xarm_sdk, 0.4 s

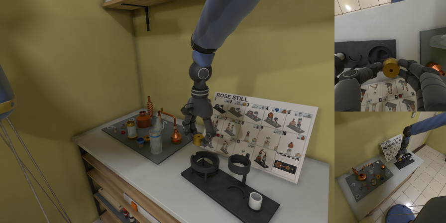R 623 -435 165, 2 2 -100, 26 96 3, 38, tips 0 -31 176, 15 29 177, -15 30 178. Base. Camera 101 -747 535, 68 62 -38, 65 -76 -5
arm.set_servo_cartesian([622.6, -434.7, 164.6, 178.5, 0.9, 164.6])
arm.set_gripper_position(214)
arm.move_thumb(0.0, -31.2, 176.4)
arm.move_index(15.2, 29.2, 177.4)
arm.move_middle(-15.2, 30.1, 178.2)
base.move(0.0, 0.0, 0.0)

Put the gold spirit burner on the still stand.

arm.set_servo_cartesian([616.5, -463.4, 135.9, 178.8, 1.1, 164.6])
arm.set_gripper_position(133)
arm.move_thumb(0.0, -17.4, 172.4)
arm.move_index(15.2, 20.4, 175.3)
arm.move_middle(-15.2, 18.9, 175.6)
